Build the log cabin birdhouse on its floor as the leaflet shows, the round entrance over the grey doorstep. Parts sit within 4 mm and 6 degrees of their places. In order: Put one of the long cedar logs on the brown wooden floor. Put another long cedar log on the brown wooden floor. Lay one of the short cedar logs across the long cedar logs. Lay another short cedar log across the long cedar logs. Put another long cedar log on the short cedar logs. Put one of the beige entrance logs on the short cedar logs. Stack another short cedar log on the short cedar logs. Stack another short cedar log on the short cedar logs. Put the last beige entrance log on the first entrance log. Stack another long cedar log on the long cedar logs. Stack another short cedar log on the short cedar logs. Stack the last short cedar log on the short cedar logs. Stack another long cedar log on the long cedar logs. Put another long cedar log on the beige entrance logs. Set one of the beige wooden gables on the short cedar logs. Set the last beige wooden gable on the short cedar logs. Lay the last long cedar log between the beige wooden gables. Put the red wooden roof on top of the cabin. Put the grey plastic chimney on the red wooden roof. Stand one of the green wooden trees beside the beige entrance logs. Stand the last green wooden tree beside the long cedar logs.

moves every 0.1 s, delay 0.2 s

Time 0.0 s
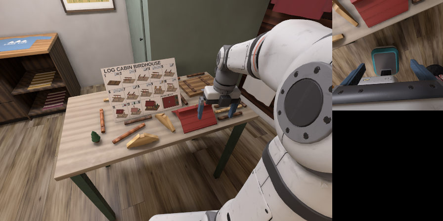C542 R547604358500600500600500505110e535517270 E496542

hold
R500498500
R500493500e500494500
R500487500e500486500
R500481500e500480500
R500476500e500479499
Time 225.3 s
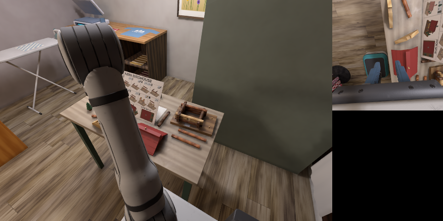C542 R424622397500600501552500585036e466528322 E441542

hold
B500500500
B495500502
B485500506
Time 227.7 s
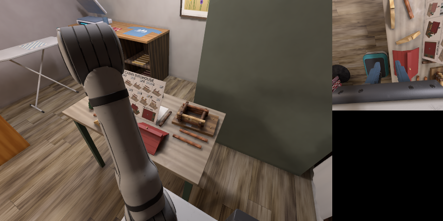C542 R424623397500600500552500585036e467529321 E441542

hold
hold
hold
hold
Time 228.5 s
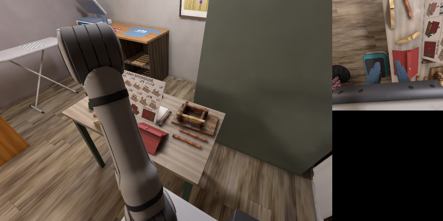C542 R424622397500600500552500585036e466528321 E441542

B506500499
B515500497
B521500495
B521500496
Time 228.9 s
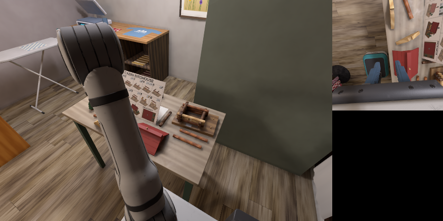C542 R424622397499600501552500585036e466528321 E441542

B514500498
hold
hold
hold
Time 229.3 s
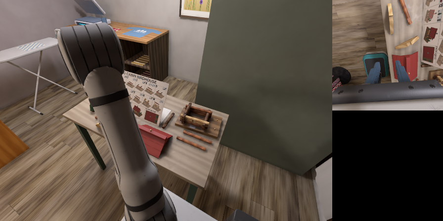C542 R424623397500600500552500585036e467528321 E441542

hold
hold
hold
B499500500
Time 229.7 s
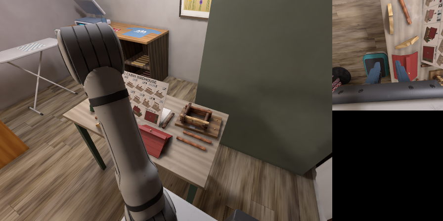C542 R424623397500600500552500585036e466528321 E441542

B491500500
B481500501
B476500501
B480500501
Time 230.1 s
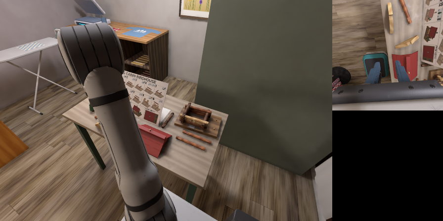C542 R424623397500600500552500585036e466528321 E441542

hold
hold
hold
hold
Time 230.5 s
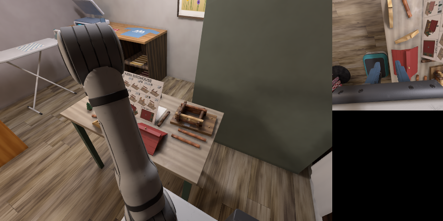C542 R424622397499600501552500585036e466528322 E441542

hold
hold
B500500500
B504500500
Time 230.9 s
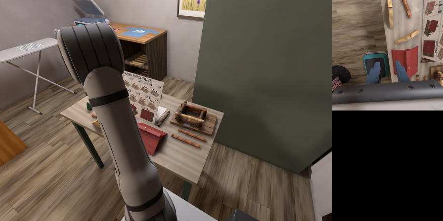C542 R424622397500600501552500585036e466528322 E441542

B513500500
B522500500
B523500500
B516500500
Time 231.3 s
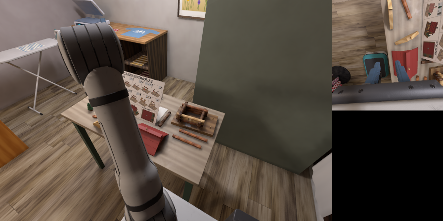C542 R424622397499600501552500585036e466528321 E441542

hold
hold
hold
hold
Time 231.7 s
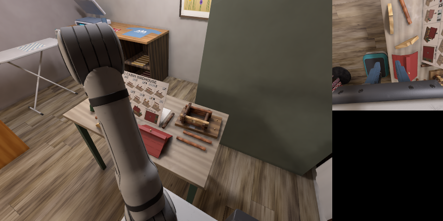C542 R424622397500600500552500585036e466528322 E441542

hold
hold
hold
hold
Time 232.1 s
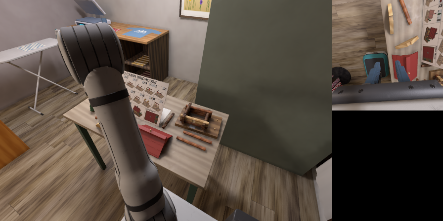C542 R424622397500600500552500585036e466528322 E441542

hold
B493500500
B483500501
B477500501
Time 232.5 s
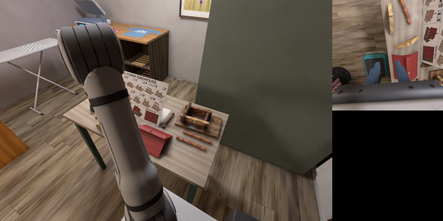C542 R424622397500600500552500585036e466528322 E441542

B479500501
B488500501
hold
hold
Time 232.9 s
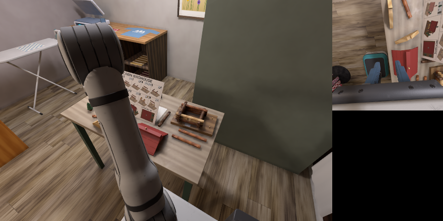C542 R424622397499600501552500585036e465528322 E441542

hold
hold
hold
hold
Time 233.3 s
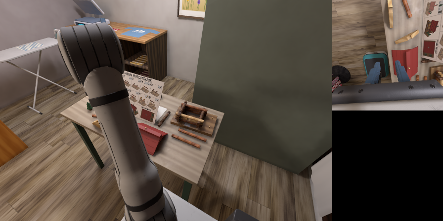C542 R424622397500600500552500585036e466528322 E441542

B503500500
B511500500
B520500500
B523500500
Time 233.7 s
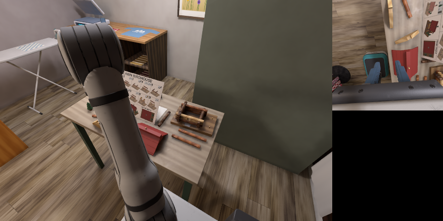C542 R424622397499600501552500585036e466528322 E441542

B518500500
hold
hold
hold
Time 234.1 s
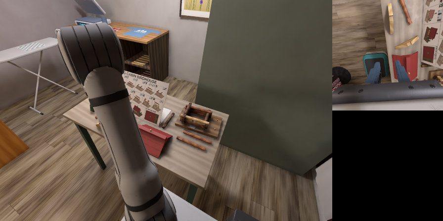C542 R424623397500600500552500585036e467528321 E441542

hold
hold
hold
hold
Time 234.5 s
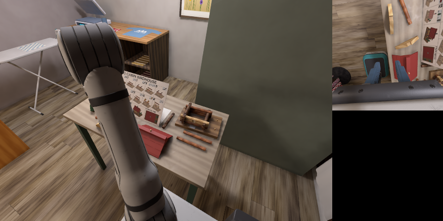C542 R424623397500600500552500585036e466528321 E441542

B495500499
B485500496
B477500494
B477500491
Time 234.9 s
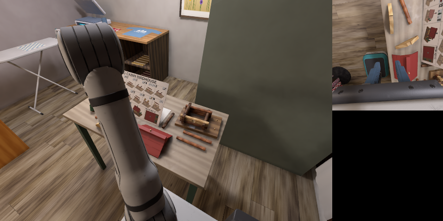C542 R424623397500600500552500585036e466528321 E441542

B485500491
hold
hold
hold
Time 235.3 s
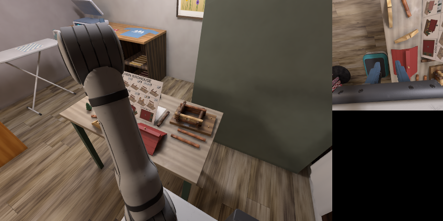C542 R424622397499600501552500585036e465528322 E441542

hold
hold
hold
B500500500
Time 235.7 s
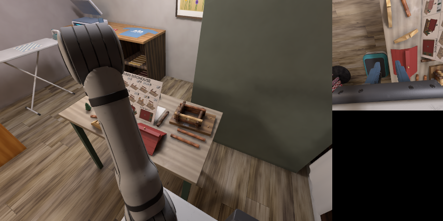C542 R424622397500600501552500585036e466528322 E441542

B504500500
B513500500
B521500500
B522500500
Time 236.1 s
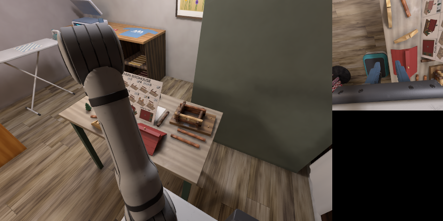C542 R424622397499600501552500585036e466528322 E441542

B516500500
hold
hold
hold
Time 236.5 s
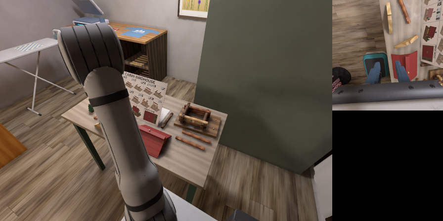C542 R424623397500600500552500585036e467528321 E441542

hold
hold
hold
hold
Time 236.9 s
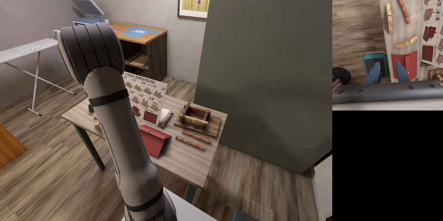C542 R424622397500600500552500585036e466528321 E441542

B493500497
B483500493
B476500488
B477500487
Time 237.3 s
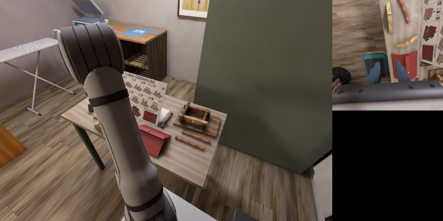C542 R424623397500600500552500585036e466528321 E441542

B487500489
hold
hold
hold
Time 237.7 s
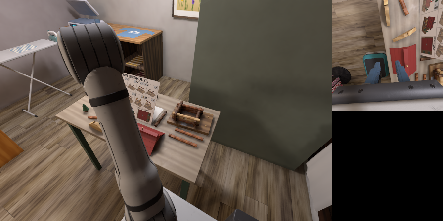C542 R424622397499600501552500585036e465528322 E441542

hold
hold
hold
hold
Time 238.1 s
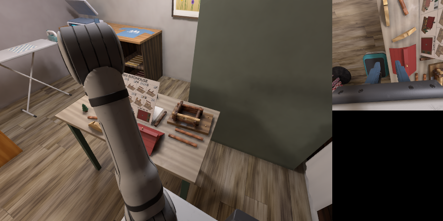C542 R424622397500600501552500585036e465528322 E441542

hold
hold
hold
B500500504
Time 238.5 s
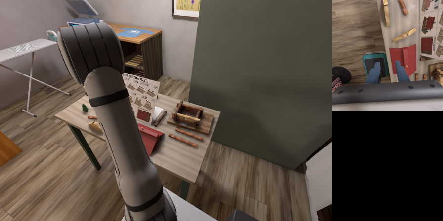C542 R424622397500600500552500585036e466528322 E441542

B502500517
B503500537
R498500499 B504500557
B505501568
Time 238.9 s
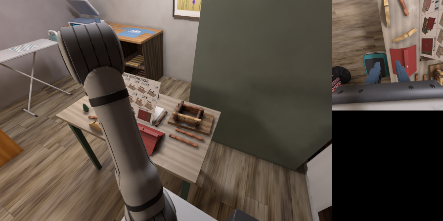C542 R424622397499600500552500585036e466528322 E441542

R499500499 B505502567
B505503555
hold
R502500501
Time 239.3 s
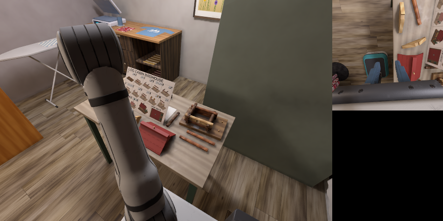C542 R423622397500600500552500585036e467528322 E441542

hold
R502499500
hold
R501499500
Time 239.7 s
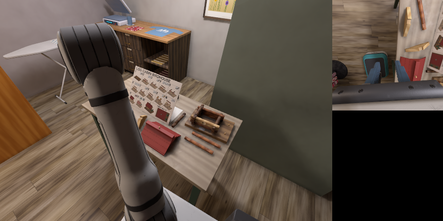C542 R424623397500600500552500585036e466528321 E441542

hold
hold
B500500500
B500500493
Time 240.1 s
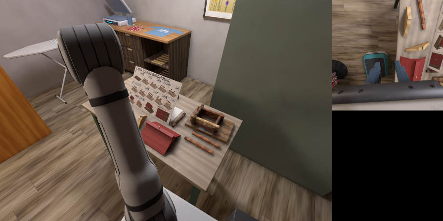C542 R424622397500600500552500585036e466528321 E441542

B500500477
R501500500 B501500456
B501500439
R502500501 B500499432
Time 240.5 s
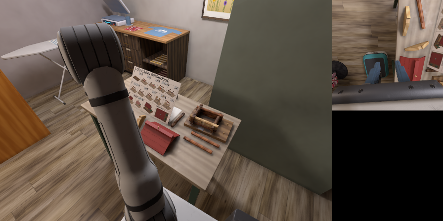C542 R424622397500600501552500585036e466528321 E441542

B500498437
B501497454
hold
R498500500
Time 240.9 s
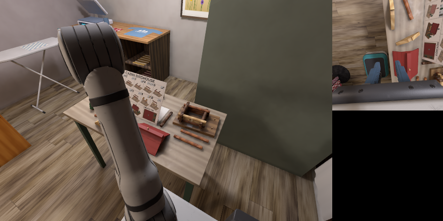C542 R424622397500600500552500585036e465528321 E441542

hold
R499500499
hold
hold
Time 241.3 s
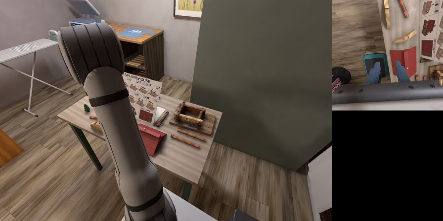C542 R424622397500600500552500585036e466528322 E441542

hold
hold
B500500500
B500500506
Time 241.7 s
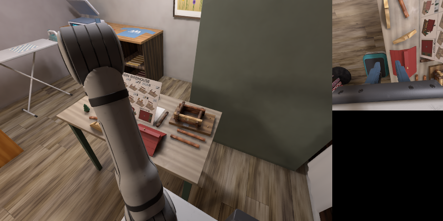C542 R424622397500600500552500585036e466528322 E441542

B500500521
B500500542
R499500499 B500500560
R498500499 B500501569
R499500499 B500502565
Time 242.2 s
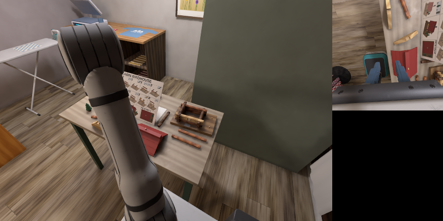C542 R424622397500600500552500585036e466528321 E441542

B501503550
R500500500
R500500501
R502500501
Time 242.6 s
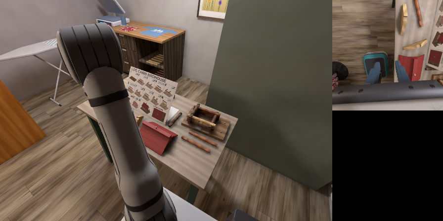C542 R424622397500600501552500585036e466528321 E441542

hold
R501500500
hold
hold
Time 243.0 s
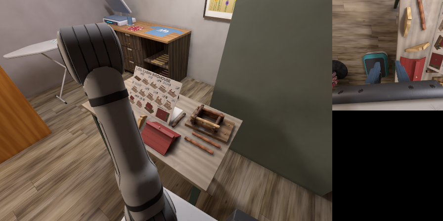C542 R424623397500600500552500585036e466528321 E441542

hold
hold
B500500495
B500500481
B500500460
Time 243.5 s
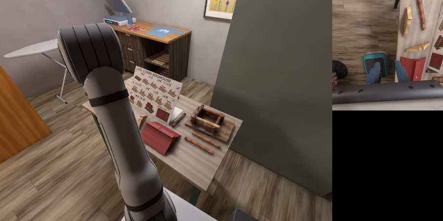C542 R424622397500600500552500585036e466528322 E441542

R501500501 B501500441
R502500501 B501499431
B501499433
B501498447
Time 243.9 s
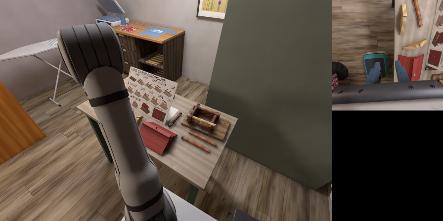C542 R424622397500600501552500585036e466528322 E441542

hold
hold
hold
R499500499
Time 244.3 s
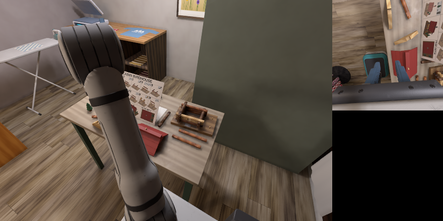C542 R424622397499600500552500585036e466528322 E441542

hold
hold
hold
B499500499
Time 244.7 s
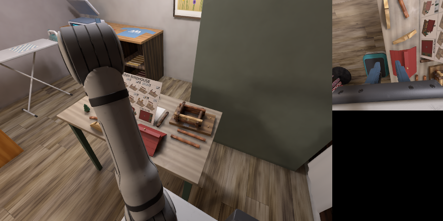C542 R424622397500600500552500585036e466528322 E441542

B494500494
B484500485
B476501475
R503498499 B478501469
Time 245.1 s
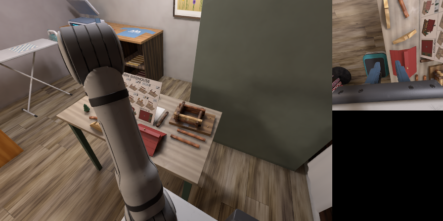C542 R424623397500600500552500585036e467528321 E441542

B487500472
hold
R497502501
hold
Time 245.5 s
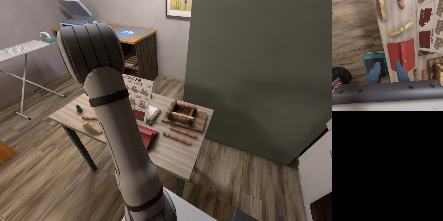C542 R424622397499600501552500585036e465528322 E441542

hold
hold
hold
hold
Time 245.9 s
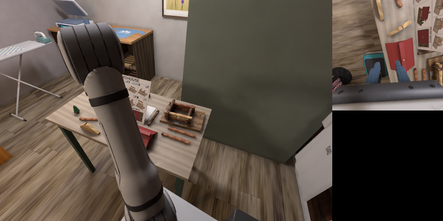C542 R424622397500600501552500585036e466528322 E441542

hold
hold
hold
B503500502
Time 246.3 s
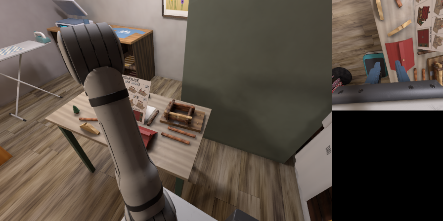C542 R424622397500600500552500585036e466528322 E441542

B510500510
B519500519
B523501528
R497501500 B519501530
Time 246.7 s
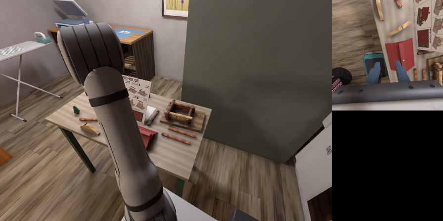C542 R424622397499600501552500585036e465528322 E441542

hold
R504498499
hold
R500500500
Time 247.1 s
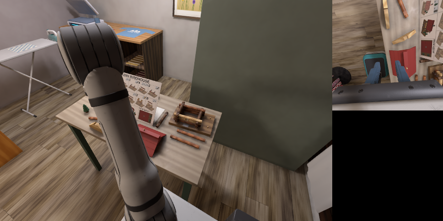C542 R424623397500600500552500585036e467528321 E441542

hold
hold
hold
B499500501
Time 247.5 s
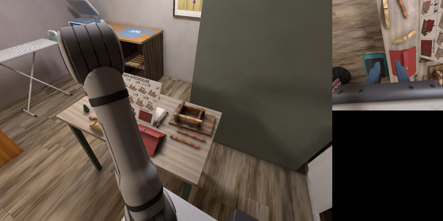C542 R424623397500600500552500585036e466528321 E441542

B491500508
B481500519
B476499529
R502498498 B480499533
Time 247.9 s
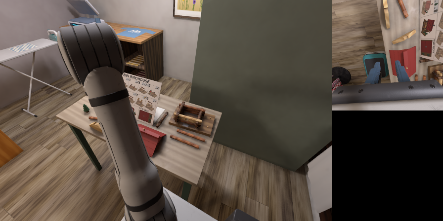C542 R424623397500600500552500585036e467528321 E441542

hold
hold
R499502502
hold
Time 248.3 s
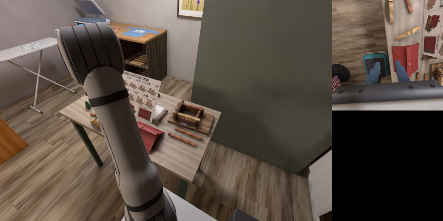C542 R424622397499600501552500585036e465528322 E441542

hold
hold
hold
hold
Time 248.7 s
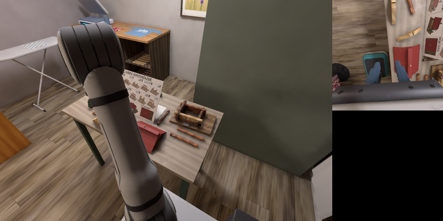C542 R424622397500600501552500585036e466528322 E441542

hold
B502500499
B508500497
B517500493
